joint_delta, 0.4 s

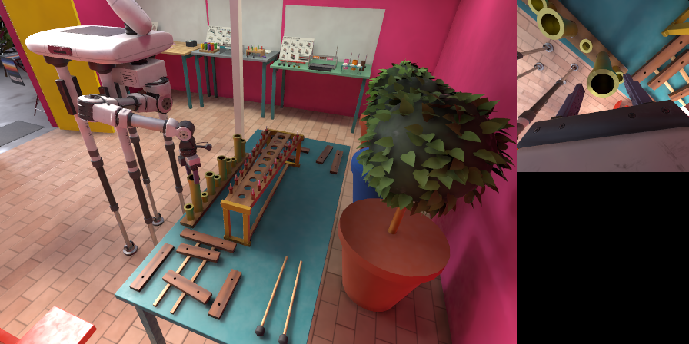R joints 99 105 -96 123 -80 77 -33, 562 -248 214, 1 1 -100, 82 -57 0, 71. Torso joints 660. Base. Camera 1175 -1061 933, -29 76 -58, 93 36 1

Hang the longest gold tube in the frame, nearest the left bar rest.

R499494489502488492503470 B500500500
